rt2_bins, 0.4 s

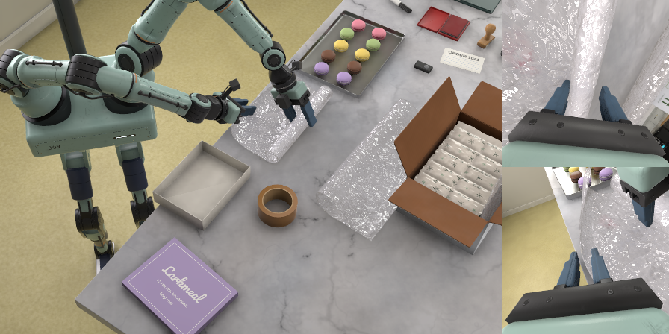R 121 462 932, -41 71 -57, 87 50 0, 25. L 218 605 947, 35 35 -87, 62 61 49, 55. Camera 1448 194 2392, -60 13 -79, 20 98 0

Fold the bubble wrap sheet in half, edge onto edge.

0 128 128 128 128 128 128 188 160 156 126 129 127 128 130
